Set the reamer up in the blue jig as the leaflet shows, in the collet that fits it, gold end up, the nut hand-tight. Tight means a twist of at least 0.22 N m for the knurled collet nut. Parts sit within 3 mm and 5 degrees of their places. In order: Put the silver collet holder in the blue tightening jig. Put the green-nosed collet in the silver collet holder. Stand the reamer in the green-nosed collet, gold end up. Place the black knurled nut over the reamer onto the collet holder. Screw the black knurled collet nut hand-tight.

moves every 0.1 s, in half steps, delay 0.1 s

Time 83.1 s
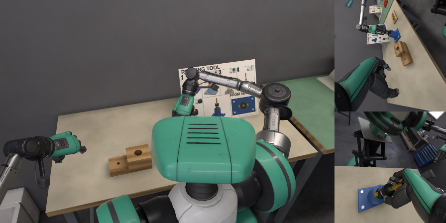C539 R521679446500600501449501414035t513522624i521572625m504572625r488567622l473569609e600631424 L418661389474587543415500447040t516491625i515416626m507456574r491460566l479461560e409633276

R502504498500606500500t505521495
R502504496502604500500
R500504496502604500500e559510453
R498504498502604500500
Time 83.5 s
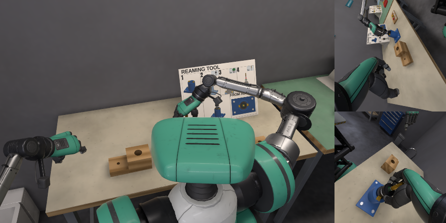C539 R522679446500600500403500474035t514523624i521572625m504572625r488567622l473569609e617634415 L418661389474587543415500447040t516491625i515416626m507456574r491460566l479461560e408634276

R498504498502600498500
R498504498502596498500e511494487
R498504500502596498500
R498504502502596498500
